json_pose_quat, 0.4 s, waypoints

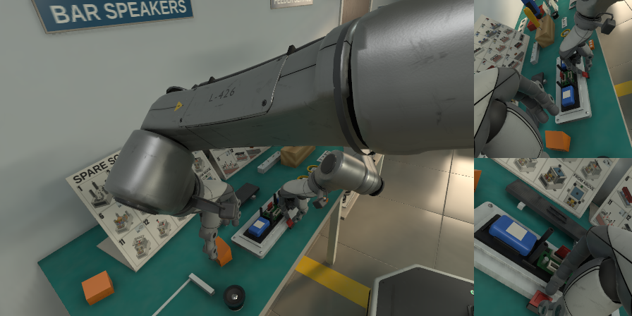R 532 210 38, 7 -2 -100, 98 -21 7, 1, tips 17 38 133, 17 63 134, 7 47 79, -10 43 70. L 566 486 218, 0 0 -100, -21 98 0, 66, tips 12 -10 134, 26 -92 135, 7 -92 135, -11 -44 71. Base. Camera 347 744 565, 48 -73 -49, -86 -49 -11
{"right": {"position": [0.532, 0.210, 0.038], "rotation": [0.028, 0.777, 0.629, 0.020], "gripper": 0.001, "thumb": [0.017, 0.038, 0.133], "index": [0.017, 0.063, 0.134], "middle": [0.007, 0.047, 0.079], "ring": [-0.010, 0.043, 0.070]}, "left": {"position": [0.566, 0.486, 0.218], "rotation": [0.001, 0.103, -0.995, 0.002], "gripper": 0.066, "thumb": [0.012, -0.010, 0.134], "index": [0.026, -0.092, 0.135], "middle": [0.007, -0.092, 0.135], "ring": [-0.011, -0.044, 0.071]}, "base": [0.000, 0.000, 0.000]}

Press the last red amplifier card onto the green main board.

{"right": {"position": [0.537, 0.210, 0.038], "gripper": 0.002, "thumb": [0.016, 0.036, 0.134], "index": [0.017, 0.065, 0.136], "middle": [0.006, 0.047, 0.080], "ring": [-0.010, 0.044, 0.071]}}
